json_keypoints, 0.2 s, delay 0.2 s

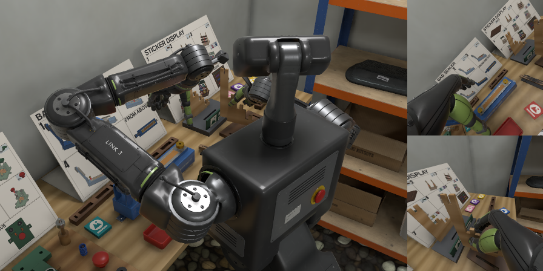R 471 -340 144, 61 23 -76, 34 -94 -2, 1, tips 15 39 124, 23 55 125, 7 55 125, -10 43 56, -22 42 51. L 361 -4 304, 0 0 -100, -100 0 0, 96, tips 15 12 123, 21 -106 124, 4 -106 125, -13 -107 122, -28 -104 102. Base. Camera -399 578 946, 59 -53 -60, -67 -74 0
{"right": {"points": [397.8, -367.5, 235.2, 467.5, -329.7, 144.5, 474.5, -349.3, 144.1], "thumb": [15.1, 39.2, 124.3], "index": [23.1, 55.2, 125.5], "middle": [7.1, 54.8, 125.1], "ring": [-9.9, 42.8, 55.6], "little": [-21.9, 42.1, 50.5]}, "left": {"points": [361.2, -3.9, 424.3, 302.9, -3.7, 304.4, 418.9, -3.7, 304.1], "thumb": [15.0, 12.0, 123.1], "index": [21.1, -105.6, 124.2], "middle": [4.0, -106.2, 125.3], "ring": [-12.6, -106.9, 121.5], "little": [-28.1, -104.4, 102.2]}, "base": [0.0, 0.0, 0.000]}

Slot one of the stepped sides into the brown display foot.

{"right": {"points": [370.4, -344.2, 197.3, 450.7, -325.0, 109.6, 453.8, -345.1, 110.4], "thumb": [16.9, 56.2, 117.8], "index": [21.9, 47.1, 122.5], "middle": [5.5, 46.7, 121.4], "ring": [-10.0, 43.1, 55.6], "little": [-21.6, 42.1, 50.4]}, "left": {"points": [361.1, -3.9, 424.3, 302.9, -3.7, 304.3, 418.9, -3.8, 304.2]}, "base": [-0.2, 0.0, 0.000]}
